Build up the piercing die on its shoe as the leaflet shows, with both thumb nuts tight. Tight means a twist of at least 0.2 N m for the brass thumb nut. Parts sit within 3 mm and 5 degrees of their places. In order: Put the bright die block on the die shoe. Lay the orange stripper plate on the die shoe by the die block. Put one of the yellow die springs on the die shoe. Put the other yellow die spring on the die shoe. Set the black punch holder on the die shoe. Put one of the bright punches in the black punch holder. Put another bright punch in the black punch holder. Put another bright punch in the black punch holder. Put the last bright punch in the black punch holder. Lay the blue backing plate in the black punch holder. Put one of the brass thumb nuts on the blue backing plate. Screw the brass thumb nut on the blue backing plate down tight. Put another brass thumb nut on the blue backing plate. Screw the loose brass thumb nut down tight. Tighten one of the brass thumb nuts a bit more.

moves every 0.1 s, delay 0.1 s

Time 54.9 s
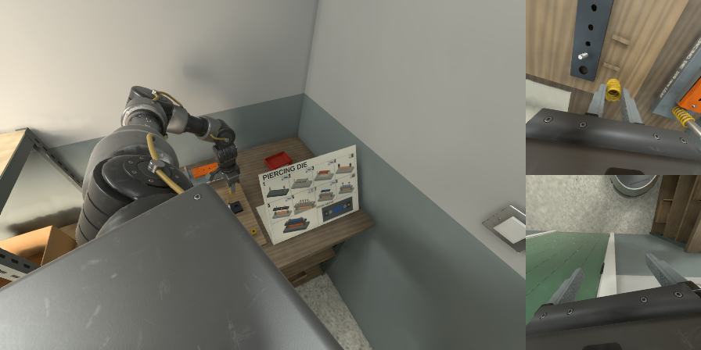C548 R642594233500600500439500579110e630517174 L465682395499600500451499587026e427571370 E552548

L465487516500502500500
L457485520500503499500
L453483522500503499500
L451483522500503500500
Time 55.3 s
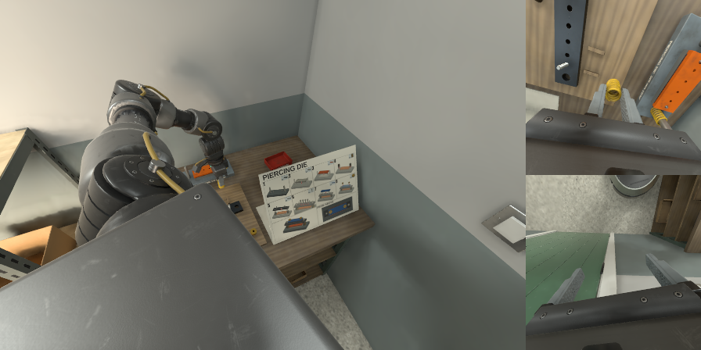C548 R642594233500600500439500579110e630517174 L450677402499600500454499589026e421567368 E552548

L452483523500503500500
L453483522
L452482523500502500500
L453483523500503500500
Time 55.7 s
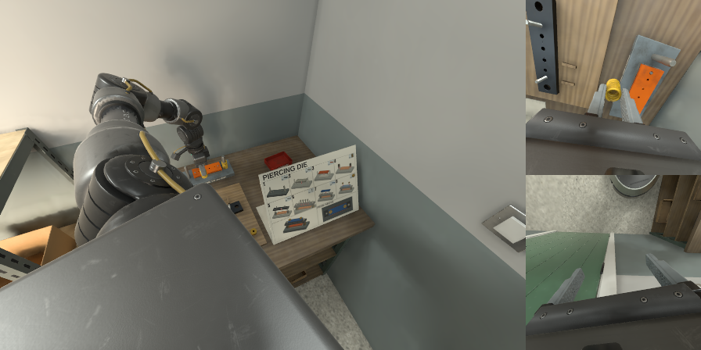C548 R642594233500600500439500579110e630517174 L431670411500600500457500590026e415562365 E552548

L453483523500503500500
L455485521500503500500
L467494516
L481503509500501501500
